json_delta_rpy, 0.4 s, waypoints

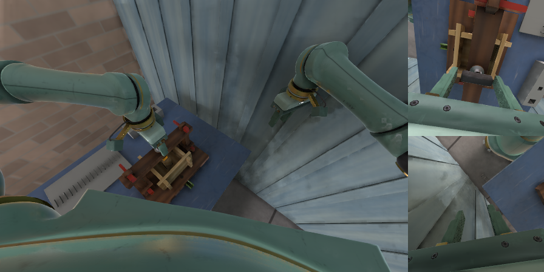R 473 -199 232, 0 0 -100, -57 82 0, 45. L 309 202 222, 0 0 -100, 53 85 0, 68. Base. Camera 118 12 612, 54 9 -84, 17 -99 0

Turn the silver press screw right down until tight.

{"right": {"position": {"x": 0.2, "y": 0.0, "z": -0.1}, "rotation": {"roll": 0.1, "pitch": 0.1, "yaw": -0.1}}, "left": {"position": {"x": 0.2, "y": -0.2, "z": 0.4}, "rotation": {"roll": 0.0, "pitch": 0.3, "yaw": 54.7}}, "base": {"forward": 0.1, "left": 0.0, "turn_left": 0.0}}
